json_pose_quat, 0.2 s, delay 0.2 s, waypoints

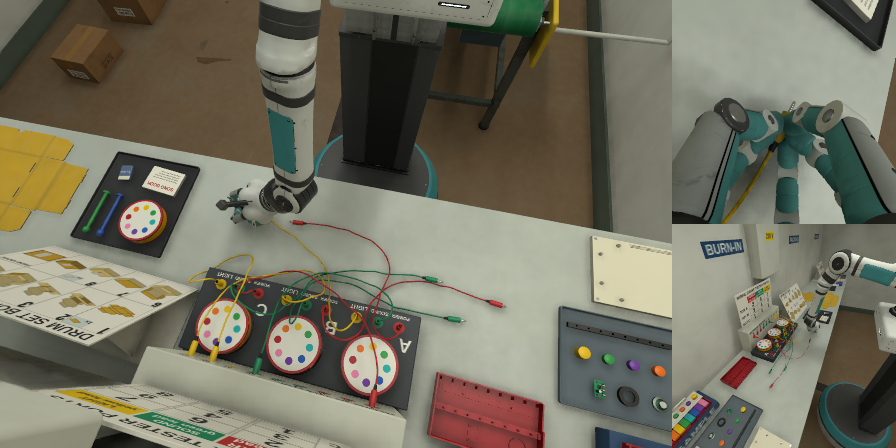R 503 -253 35, -5 -71 -71, -93 29 -22, 8, tips 0 -12 144, 10 -4 143, 5 8 143, -5 14 145, -12 -7 145. Base. Camera 808 116 819, -37 -15 -92, -24 97 -6
{"arm": {"position": [0.503, -0.253, 0.035], "rotation": [0.235, 0.513, -0.768, 0.302], "gripper": 0.008, "thumb": [0.000, -0.012, 0.144], "index": [0.010, -0.004, 0.143], "middle": [0.005, 0.008, 0.143], "ring": [-0.005, 0.014, 0.145], "little": [-0.012, -0.007, 0.145]}, "base": [0.000, 0.000, 0.000]}

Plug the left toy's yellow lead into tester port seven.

{"arm": {"position": [0.502, -0.253, 0.051], "gripper": 0.017, "thumb": [0.000, -0.016, 0.147], "index": [0.015, -0.005, 0.147], "middle": [0.010, 0.013, 0.146], "ring": [-0.010, 0.014, 0.147], "little": [-0.017, -0.004, 0.147]}}
